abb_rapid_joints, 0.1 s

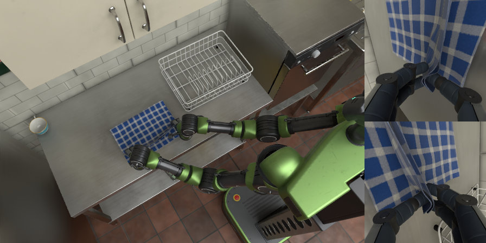R joints -55 52 45 -2 -89 56, 574 346 946, 72 6 -69, 70 -8 71, 0, tips 0 -4 145, 12 7 148, -12 3 147. L joints 44 25 93 -2 -109 -42, 558 614 948, 71 14 -69, -70 4 -71, 0, tips 0 8 145, 12 -4 147, -12 -4 146. Torso joints 608. Camera 12 596 2360, 36 -19 -91, -51 -86 -3
T_ROB_R: MoveAbsJ [-55.0,52.1,44.8,-1.5,-88.6,56.1], vmax, fine, tool0;
T_ROB_R: g_MoveTo 0.0;
T_ROB_R: Set_thumb [0.0,-3.7,145.0];
T_ROB_R: Set_index [11.5,7.3,147.6];
T_ROB_R: Set_middle [-11.5,3.1,146.7];
T_ROB_L: MoveAbsJ [44.2,25.0,93.3,-1.9,-109.1,-41.5], vmax, fine, tool0;
T_ROB_L: g_MoveTo 0.0;
T_ROB_L: Set_thumb [0.0,8.2,145.2];
T_ROB_L: Set_index [11.5,-3.8,147.1];
T_ROB_L: Set_middle [-11.5,-4.2,146.3];
Set_torso [607.8];

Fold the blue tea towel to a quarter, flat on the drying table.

T_ROB_R: MoveAbsJ [-53.7,53.9,45.8,-5.7,-87.5,51.6], vmax, fine, tool0;
T_ROB_R: Set_thumb [0.0,17.8,132.9];
T_ROB_R: Set_index [11.5,-11.6,138.6];
T_ROB_R: Set_middle [-11.5,-14.1,137.7];
T_ROB_L: MoveAbsJ [42.9,28.9,92.2,1.9,-108.5,-37.3], vmax, fine, tool0;
T_ROB_L: Set_thumb [0.0,-13.2,133.6];
T_ROB_L: Set_index [11.5,14.4,137.6];
T_ROB_L: Set_middle [-11.5,11.7,138.5];
